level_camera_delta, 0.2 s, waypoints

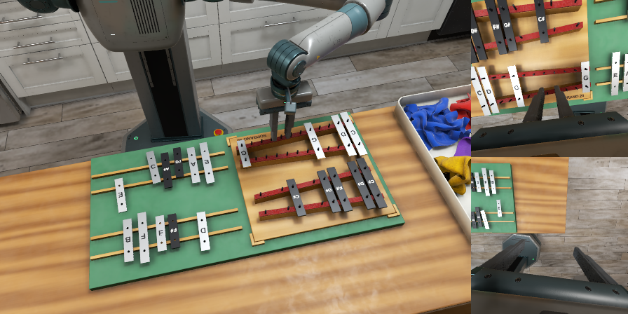R -658 586 576, 0 100 0, -100 0 -6, 128. L 98 828 654, 1 100 0, -98 1 -20, 27. Base. Camera 1727, -3 82 57, 100 3 0

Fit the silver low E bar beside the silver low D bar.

R500500500500500500500 L393498477500500501500 B500500500
